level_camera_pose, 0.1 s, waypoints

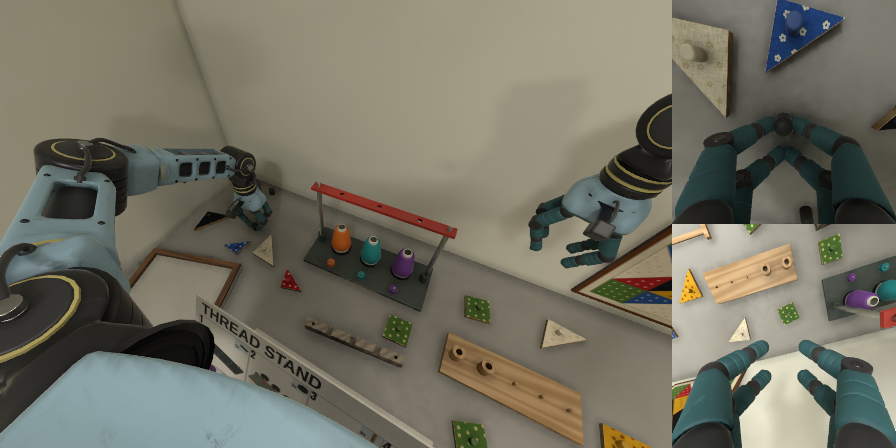R 364 356 248, 0 100 0, -74 0 68, 30, tips 19 -23 131, 19 23 131, -19 23 131, -19 -22 131. L -241 615 520, 0 100 0, -92 0 38, 13, tips 19 14 130, 19 -15 130, -19 -4 130, -19 6 130. Base. Head 28 50. Camera 631, 0 77 64, 100 0 0
R591589312500600500426500568030t500500500i500500500m500500500r500500500 L440654380500600500408500538013t500500500i500500500m500500500r500500500 B500500500 E500500

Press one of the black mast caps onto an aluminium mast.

R591589312500600500426500568029m500501499r500501499 L440650380500600500408500538000t500486493i500525488m500524485r500477486 E499500
